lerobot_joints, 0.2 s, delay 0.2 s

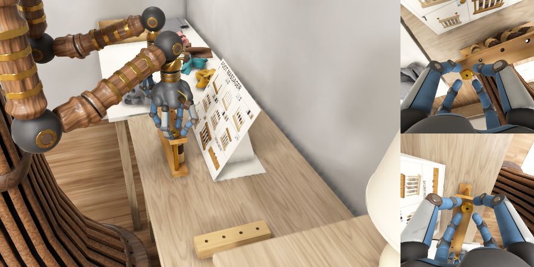R joints -32 -7 4 116 0 -109 -119, 432 -60 188, 0 0 -100, -84 55 0, 44, tips 0 -32 179, 32 0 179, 0 32 178, -32 0 179. L joints -39 -13 27 120 7 -108 128, 433 198 188, 0 0 -100, 40 -92 0, 44, tips 0 31 179, 32 0 179, 0 -32 179, -31 0 179. Torso joints 627. Base. Camera 256 -1028 836, 22 80 -56, 96 -27 -2
{"right_j1.pos": -31.9, "right_j2.pos": -6.5, "right_j3.pos": 4.2, "right_j4.pos": 115.6, "right_j5.pos": 0.3, "right_j6.pos": -109.1, "right_j7.pos": -118.9, "right_grip.pos": 23, "right_thumb_x.pos": 0.0, "right_thumb_y.pos": -31.6, "right_thumb_z.pos": 178.6, "right_index_x.pos": 32.1, "right_index_y.pos": -0.3, "right_index_z.pos": 179.0, "right_middle_x.pos": -0.2, "right_middle_y.pos": 32.0, "right_middle_z.pos": 178.5, "right_ring_x.pos": -32.0, "right_ring_y.pos": 0.2, "right_ring_z.pos": 178.6, "left_j1.pos": -39.5, "left_j2.pos": -13.4, "left_j3.pos": 27.1, "left_j4.pos": 120.4, "left_j5.pos": 6.6, "left_j6.pos": -108.4, "left_j7.pos": 128.4, "left_grip.pos": 22, "left_thumb_x.pos": 0.0, "left_thumb_y.pos": 31.5, "left_thumb_z.pos": 179.1, "left_index_x.pos": 31.8, "left_index_y.pos": -0.2, "left_index_z.pos": 179.2, "left_middle_x.pos": 0.5, "left_middle_y.pos": -31.8, "left_middle_z.pos": 179.0, "left_ring_x.pos": -31.3, "left_ring_y.pos": -0.2, "left_ring_z.pos": 178.9, "t1.pos": 626.5, "forward.pos": 0.0, "left.pos": 0.0, "turn_left.pos": 0.0}

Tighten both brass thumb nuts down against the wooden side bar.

{"right_j1.pos": -39.5, "right_j2.pos": -6.9, "right_j3.pos": 11.2, "right_j4.pos": 115.4, "right_j5.pos": 1.5, "right_j6.pos": -108.4, "right_j7.pos": -159.1, "right_grip.pos": 23, "right_thumb_x.pos": 0.0, "right_thumb_y.pos": -31.7, "right_thumb_z.pos": 178.6, "right_index_x.pos": 32.4, "right_index_y.pos": -0.3, "right_index_z.pos": 179.1, "right_middle_x.pos": -0.2, "right_middle_y.pos": 32.1, "right_middle_z.pos": 178.4, "right_ring_x.pos": -32.1, "right_ring_y.pos": 0.2, "right_ring_z.pos": 179.0, "left_j1.pos": -33.0, "left_j2.pos": -12.9, "left_j3.pos": 21.7, "left_j4.pos": 120.1, "left_j5.pos": 4.8, "left_j6.pos": -108.0, "left_j7.pos": 160.4, "left_grip.pos": 22, "left_thumb_x.pos": 0.0, "left_thumb_y.pos": 31.6, "left_thumb_z.pos": 179.0, "left_index_x.pos": 31.7, "left_index_y.pos": -0.3, "left_index_z.pos": 179.3, "left_middle_x.pos": 0.5, "left_middle_y.pos": -32.0, "left_middle_z.pos": 179.0, "left_ring_x.pos": -31.5, "left_ring_y.pos": -0.3, "left_ring_z.pos": 178.9, "t1.pos": 626.3, "forward.pos": 0.0, "left.pos": 0.0, "turn_left.pos": 0.0}
